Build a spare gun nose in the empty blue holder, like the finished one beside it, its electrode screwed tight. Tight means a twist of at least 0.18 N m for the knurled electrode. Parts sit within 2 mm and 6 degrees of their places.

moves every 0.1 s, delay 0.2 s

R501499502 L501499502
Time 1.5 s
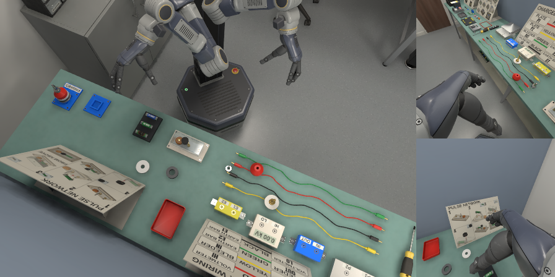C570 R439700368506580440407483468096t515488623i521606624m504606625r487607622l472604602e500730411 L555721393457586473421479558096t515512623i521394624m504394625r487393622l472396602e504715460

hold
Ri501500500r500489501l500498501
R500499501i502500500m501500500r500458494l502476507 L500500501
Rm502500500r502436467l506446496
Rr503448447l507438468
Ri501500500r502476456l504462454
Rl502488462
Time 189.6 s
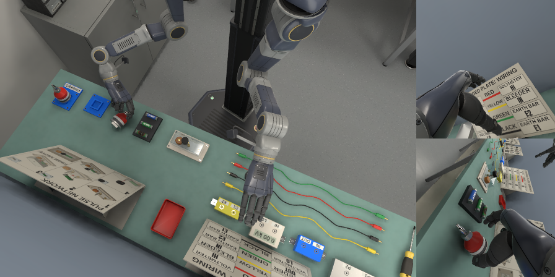C570 R402778383471585456580496440076t515501624i524592625m506592625r490540566l478539560e462726450 L523716279487587452522550584096t515512623i521394624m504394625r487393622l472396602e534724392

Re500512501 L500510501e498511499
R501498501e500513500 L501512501e498513499
Re500515500 L501515501e498515499
Re499517499 L501517501e499517499
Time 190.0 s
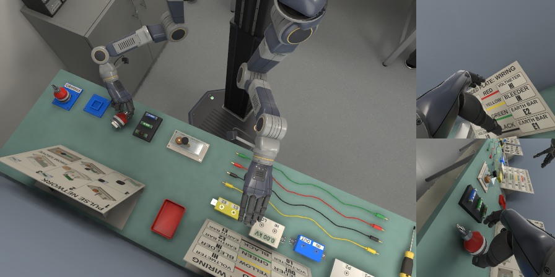C570 R402778383471585457580496440076t515501624i524592625m506592625r490540566l478539560e462729451 L523720279487587452522550584096t515512623i521394624m504394625r487393622l472396602e534727392

Re499519499 L501518501e499519499
R500499500e498520499 L501519501e499520499
Re497520499 L500520501e499520500
Re497520499 L500520501e499520500
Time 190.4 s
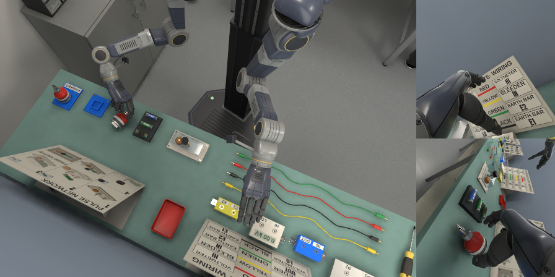C570 R402778384471585457580496439076t515501624i524592625m506592625r490540566l478539560e462739451 L523729279487587452522550584096t515512623i521394624m504394625r487393622l472396602e534737392

Re497520499 L501520501e499520500
Re496520498 L501520501e499520499
Re495520498 L501519501e498520499
Re495518498 L501517501e498518499
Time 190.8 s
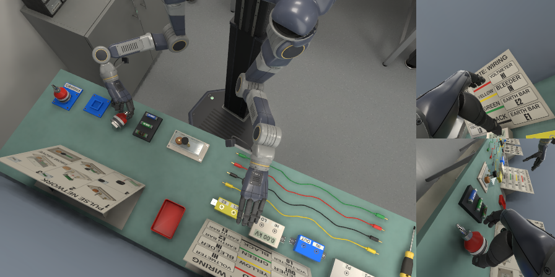C570 R402778384471585457580496439076t515501624i524592625m506592625r490540566l478539560e461748450 L523738279487587452522550584096t515512623i521394624m504394625r487393622l472396602e534746392

Re496515498 L501515501e498516499
Re496513498 L501513501e499513499
R501500501e497510499 L501510501e499511499
Re497507499 L501507500e499507499
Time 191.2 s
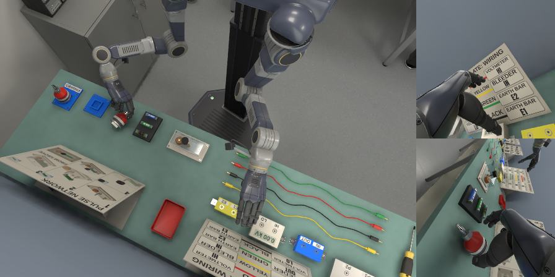C570 R402778384471585457580496440076t515501624i524592625m506592625r490540566l478539560e459755449 L523745280487587452522550584096t515512623i521394624m504394625r487393622l472396602e534753392

R500501500 L500504500e499504500
L500502501e500502500
R501500501
hold
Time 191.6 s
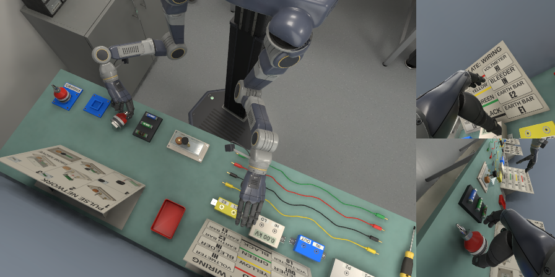C570 R402778383471585457580496440076t515501624i524592625m506592625r490540566l478539560e459757449 L523747279487587452522550584096t515512623i521394624m504394625r487393622l472396602e534755391

hold
hold
R499510497
R498520494
R496522492
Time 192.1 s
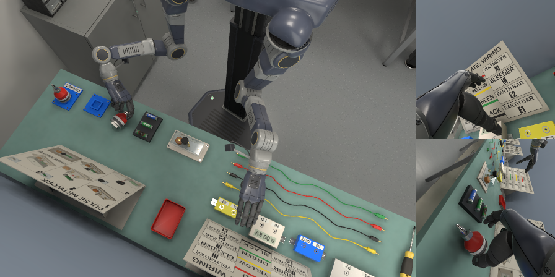C570 R402778384471585457580496440076t515501624i524592625m506592625r490540566l478539560e459757449 L523747280487587452522550584096t515512623i521394624m504394625r487393622l472396602e534755392

R495520491
R495517492
R496514493
R497510495
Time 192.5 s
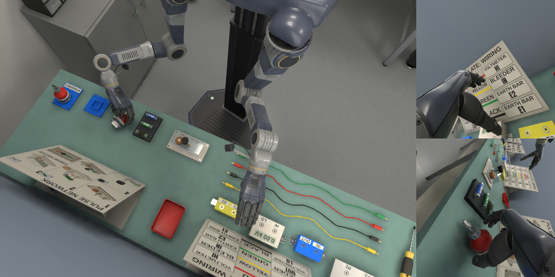C570 R400788380471585457580496440076t515501624i524592625m506592625r490540566l478539560e458757448 L523747279487587452522550584096t515512623i521394624m504394625r487393622l472396602e534755392

R498506497
Rl501500500
hold
R501502501501501500500r500501501
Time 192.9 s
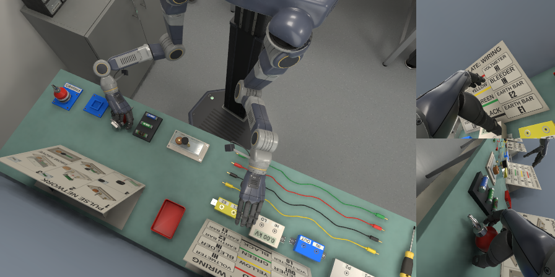C570 R399792377471585456580496440076t515501624i524592625m506592625r490540565l478539560e456756448 L523747280487587452522550584096t515512623i521394624m504394625r487393622l472396602e534755392

hold
R501501501500500500500
hold
R501501501
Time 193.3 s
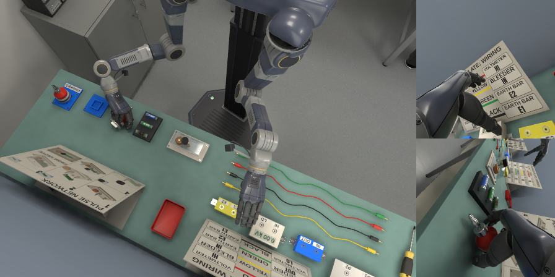C570 R399792377470585457579497439076t515501624i524592625m506592625r490540565l478539560e457757448 L523747280487587452522550584096t515512623i521394624m504394625r487393622l472396602e534755392

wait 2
Rr499500501
hold
R499501499
R497500498
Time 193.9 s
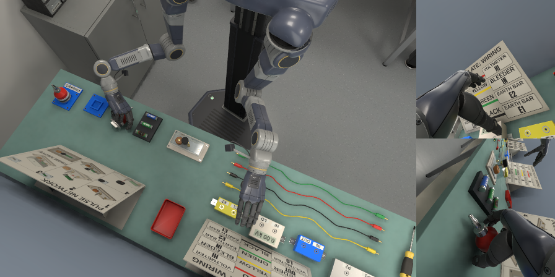C570 R399792377470585457579497439076t515501624i524592625m506592625r490540566l478539560e457757448 L523747280487587452522550584096t515512623i521394624m504394625r487393622l472396602e534755392

hold
Rr500500501
hold
hold
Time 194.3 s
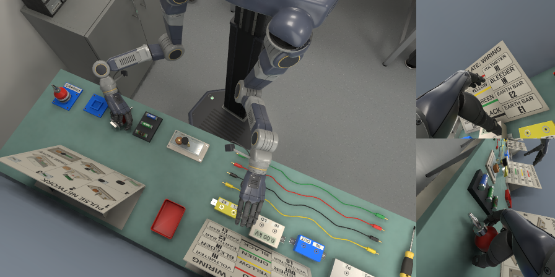C570 R398792377470585457579497439076t515501624i524592625m506592625r490540566l478539560e456756447 L523747280487587452522550584096t515512623i521394624m504394625r487393622l472396602e534755392

Rt500502500i500497500m500498500
Rt500511500i500489500m500489500
Rt500512500i500488500m500488500
Rt500511500i500488500m500488500
Rt500510500i500488500m500488500
Rt500510500i500489500m500495500
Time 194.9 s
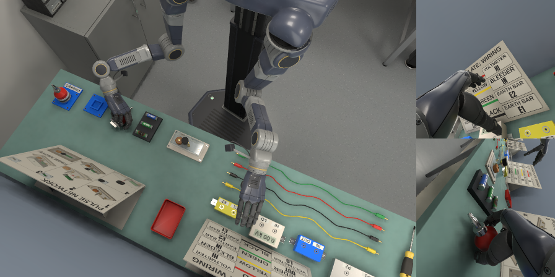C570 R398792377471585457579496439054t515512625i523582625m506580626r490540567l478539560e456756447 L523747279487587452522550584096t515512623i521394624m504394625r487393622l472396602e534755392

Rt500498500i500495500m500494500
Rt500499500m500498500
Rt500507498i500496499m500494498r500500499l500500499
Rt500519497i500492498m500491497r500500497l501500497
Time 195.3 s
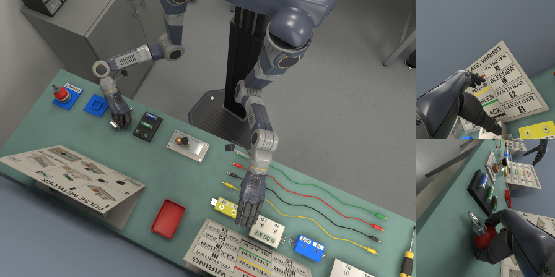C570 R398792377471585457579496439046t516513625i523574626m506575626r490540567l478539560e456756447 L523747280487587452522550584096t515512623i521394624m504394625r487393622l472396602e534755392

Rt501527495i499488498m499488496
Ri499490498m499488497r500500497l501501497
Rt500523495i499491498m499487497r500500497l501501498
Rm500488497l501501498
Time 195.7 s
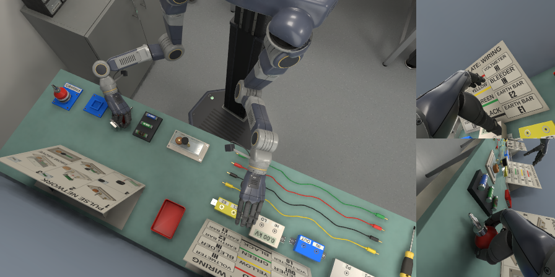C570 R398792377471585457579496439037t520519624i523570625m506572625r490540564l478540557e456756447 L523747280487587452522550584096t515512623i521394624m504394625r487393622l472396602e534755392

Rt496517497m501490497r500500497l500500498
Rt496514497i499494499m501492497r500500497l500500498
Rt495511498i500495499m501493498l500501498
Rt495507499i500497499m500494498r500501497l501501498
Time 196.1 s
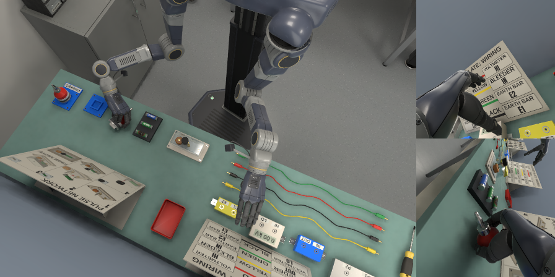C570 R398792377470585457579497439029t521525623i523568625m506571625r490540560l478541554e456756447 L523747280487587452522550584096t515512623i521394624m504394625r487393622l472396602e534755392

Rt494505500i500498500l500501498
Rt495504500m501494499
Rm501494499r500501499l500500499
Rt495504499i499499499m501495499r500502499
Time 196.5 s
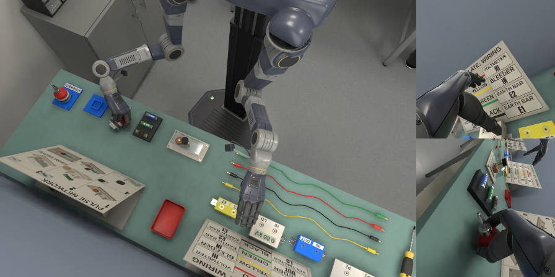C570 R398792377471585457579496439032t520524624i524569625m505573625r490541557l477542552e456756447 L523747280487587452522550584096t515512623i521394624m504394625r487393622l472396602e534755392

Rt495504499m500496499l501500500
Rt496504500m500497500r499501501l501499501
Rt497506499i500498500m500496499
Rt498511498i500496500m500494498
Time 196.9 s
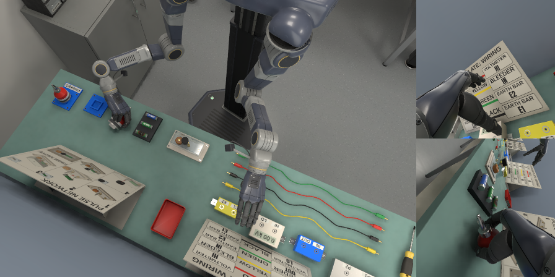C570 R398792377471585457579496439034t518521624i523569625m506572625r490543556l477542551e456756447 L523747280487587452522550584096t515512623i521394624m504394625r487393622l472396602e534755392

Rt498513498r500500499
Rt498512498l501501499
hold
Rt497509499i500496499
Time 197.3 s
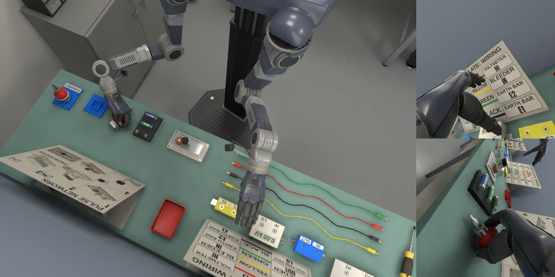C570 R398792377471585457579496439033t519522624i523570625m506570625r490543557l477541552e455756447 L523747280487587452522550584096t515512623i521394624m504394625r487393622l472396602e534755392

Rt496507499m500496499r500501500
Rt496506499i500497499
Rt496505499m500496499
hold
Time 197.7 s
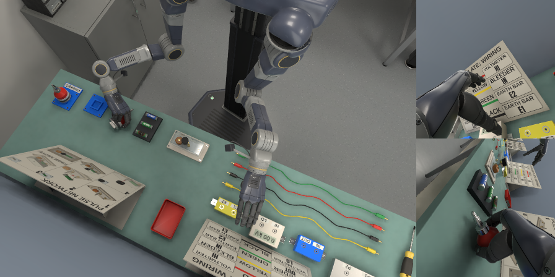C570 R398792377471585457579496439033t520522624i523570625m506571625r490543556l477542551e455756447 L523747280487587452522550584096t515512623i521394624m504394625r487393622l472396602e534755392

Rt497509499m500496499
Rt497511498i500495499m500495498
Rt497512498
hold
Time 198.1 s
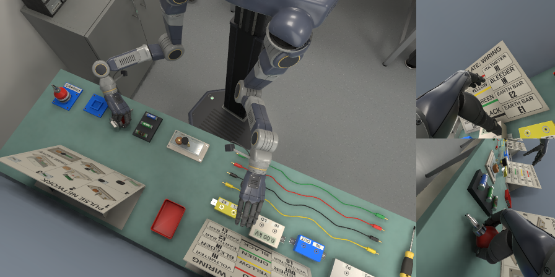C570 R398792377471585457579496439035t519520624i523570625m506570625r490543556l477542551e456756447 L523747280487587452522550584096t515512623i521394624m504394625r487393622l472396602e534755392

Rm500495499
Rt497512498i500494499
hold
Ri500493499m500492498
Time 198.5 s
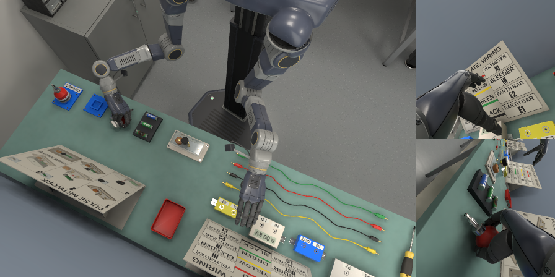C570 R398792377471585457579496439034t520521624i523570625m506570625r490543556l477542551e456756447 L523747280487587452522550584096t515512623i521394624m504394625r487393622l472396602e534755392

Rt496511498i500495499m500495498
Rt496510498i500494499m500493498
Rt495509499i500496499m500497499
Ri500495499m500495499
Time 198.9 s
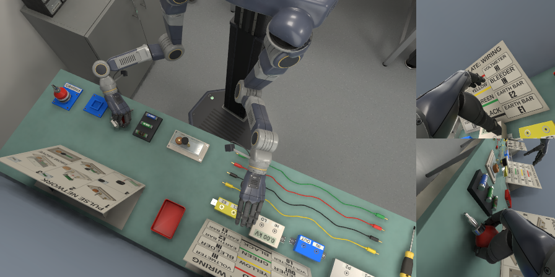C570 R398792377470585457579497439034t520521624i524570625m506569624r490543556l477542551e456756447 L523747280487587452522550584096t515512623i521394624m504394625r487393622l472396602e534755392

Rt496509499i500497499m500498499
Rt495514498i499495499m499494498l501500500
Rt496520496i499492498m499491497
R499500501t497522496m499490497
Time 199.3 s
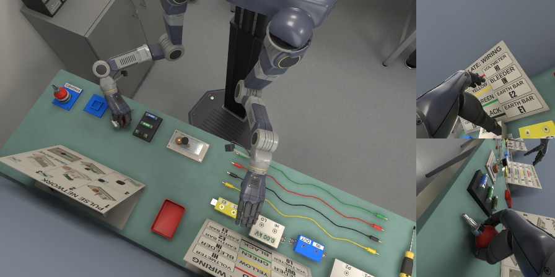C570 R398792377470585457579497439040t520517624i524571625m507572626r490544556l477542551e456756447 L523747279487587452522550584096t515512623i521394624m504394625r487393622l472396602e534755392

R499498500t497523495i499491498
R500495500t497524495i499489498m500486496
R500493501t495522495i499490498m500489496
R500493501
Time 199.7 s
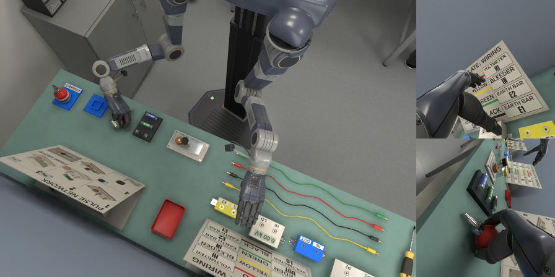C570 R398791377471586457579497439039t522518624i524571625m506572626r490544556l477542551e456756447 L523747279487587452522550584096t515512623i521394624m504394625r487393622l472396602e534755392

Rt495521496m499490496
Rt493504500i499500500m500500499r500496510l502497509
Rt494506500i499497500m499496499l502497508
Rt496510498i499495499m500495499r500498506l502499505
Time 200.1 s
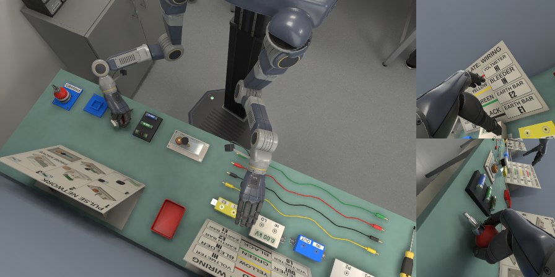C570 R398790377471585457579497439034t520522624i524570625m506571625r490543557l477541552e455756447 L523747280487587452522550584096t515512623i521394624m504394625r487393622l472396602e534755392

Rt497515497i499491498m499491498r500501498l501501498
Rt497514497i500493498r500500497
Rt496511498i500496499m499493498r500500497
Rt496509498m500494498r500500497l501501498
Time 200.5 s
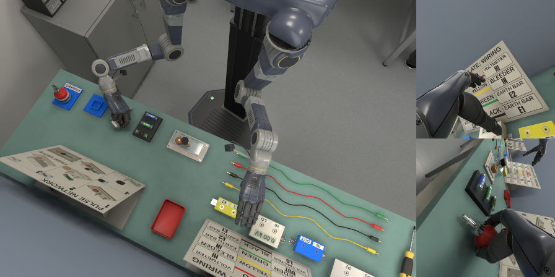C570 R398790377471585457579497439035t520521624i523570625m506572626r490541562l478540556e455756447 L523747279487587452522550584096t515512623i521394624m504394625r487393622l472396602e534755392

Rm500495498l500501498
Rr500501497
Rt496518497i499491498m499490497l500500498
Rt497526495i498486497m499484496
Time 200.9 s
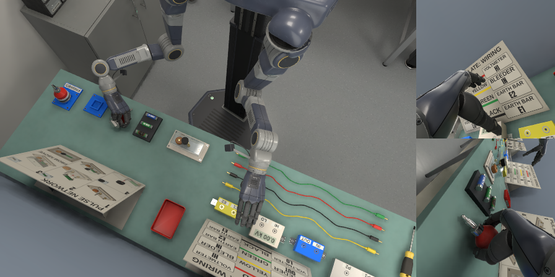C570 R398790377471585457579497439042t520516624i524572626m507574626r491541558l477541553e455756447 L523747279487587452522550584096t515512623i521394624m504394625r487393622l472396602e534755392

R501497501
Ri499487497m500485496r499501499
R501496500t497525495m500486496l501500499
hold
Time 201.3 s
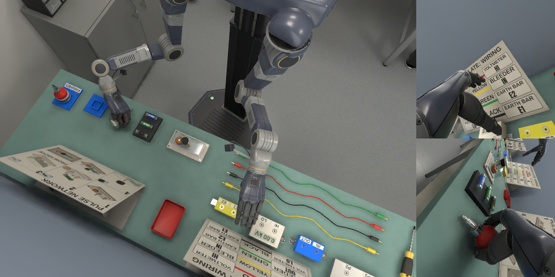C570 R398790377471585457579497439041t520516624i524572625m506573626r491541557l477541552e455756447 L523747279487587452522550584096t515512623i521394624m504394625r487393622l472396602e534755392

R501497501r499501499
Rt497524495i498489498
Rr499501499l501500499
hold
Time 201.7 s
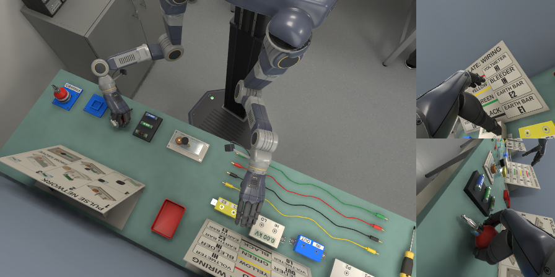C570 R398789377471585457579497439040t520516624i524571625m507572626r490542557l477542552e455756447 L523747279487587452522550584096t515512623i521394624m504394625r487393622l472396602e534755392

Rr500502499
hold
hold
R501495501
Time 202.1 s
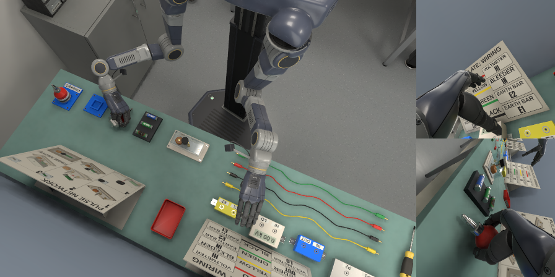C570 R398789377471585457579497439040t520517624i523571625m507572626r490543556l477542551e455756447 L523747279487587452522550584096t515512623i521394624m504394625r487393622l472396602e534755392

R501491501
R500488501r499500500
R500486501
R499486502499502498500
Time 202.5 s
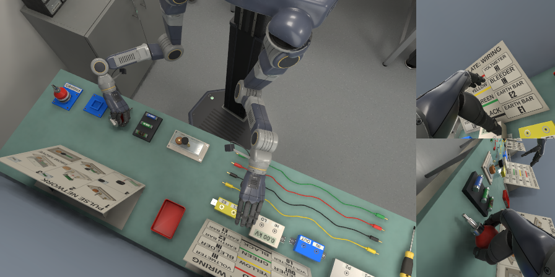C570 R397786377471585457579497439040t520517624i523571625m507572626r490543555l477542551e455756447 L523747279487587452522550584096t515512623i521394624m504394625r487393622l472396602e534755392

R497486503496504495500
R496486504493506493500m499488496
R496489505491509490500
R495491505491510488500
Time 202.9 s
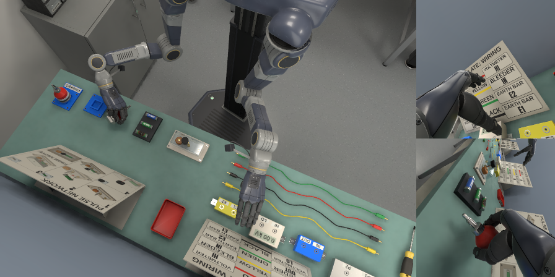C570 R396781378474585454575488435039t520517624i523571625m507572626r490543555l476542551e454756447 L523747279487587452522550584096t515512623i521394624m504394625r487393622l472396602e534755392

R495492505491510488500
R494492505491509488500
R494493505491509488500
R493493506491510487500
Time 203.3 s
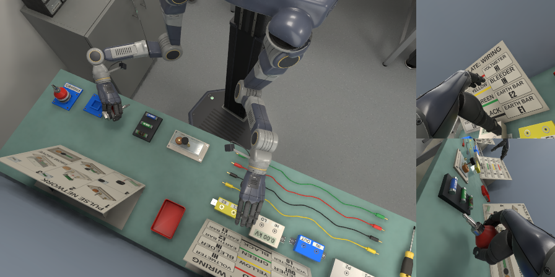C570 R394778379482582445561466428039t520517624i523570625m506571626r490543555l476542551e455756447 L523747280487587452522550584096t515512623i521394624m504394625r487393622l472396602e534755392

R494494506492509487500
R493494506493509487500t495504500i500499500m500498499r500497511l503497509
R492493506493509487500t495505500
R493494506493508486500i500499500m500498499
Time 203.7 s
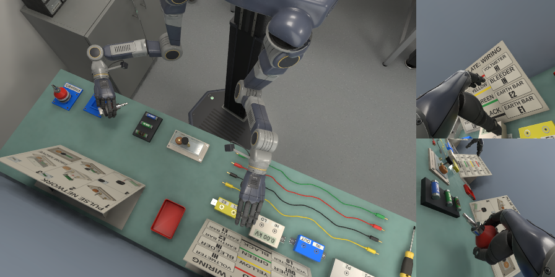C570 R391776381488578438545449427039t520517624i523570625m506571626r490543555l476542551e455756447 L523747280487587452522550584096t515512623i521394624m504394625r487393622l472396602e534755392

R492494507493508486500t497512498i500493499m500493498r500500501l501500501
R492495507494508485500t498522496i499490498m500489497r500500497l501500497
R492496507494508485500t499525495i499489497m500488496
R492496506495508485500r500500497
